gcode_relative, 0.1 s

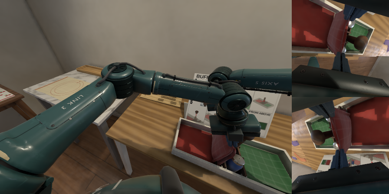R 454 -269 162, -13 -42 -90, 17 88 -44, 2. L 348 -250 164, -3 -44 -90, -17 -88 44, 2. Base. Camera 114 17 506, 78 16 -61, 20 -98 0

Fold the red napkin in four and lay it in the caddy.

T1 G91 G1 X0.7 Y2.9 Z-3.4 A0.0 B0.1 C-0.2 S0.0
T2 G91 G1 X0.9 Y2.5 Z-3.3 A0.0 B0.0 C-0.2 S0.0
